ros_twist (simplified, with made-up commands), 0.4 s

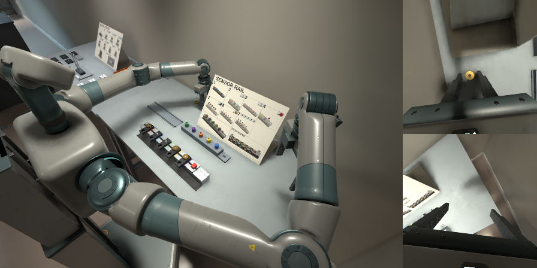R 525 -499 244, 0 0 -100, -65 -76 0, 128. L 788 126 16, 0 -12 -99, -100 0 0, 46. Base. Camera 52 -587 814, 49 51 -71, 71 -70 -1

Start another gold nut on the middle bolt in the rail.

right_twist: {linear: {x: 0.000, y: 0.000, z: 0.000}, angular: {x: 0.00, y: 0.00, z: 0.00}}
right_gripper: {position: 0.128}
left_twist: {linear: {x: 0.000, y: -0.001, z: 0.000}, angular: {x: 0.00, y: 0.00, z: 0.01}}
left_gripper: {position: 0.000}
cmd_vel: {linear: {x: 0.000, y: 0.000}, angular: {z: 0.000}}
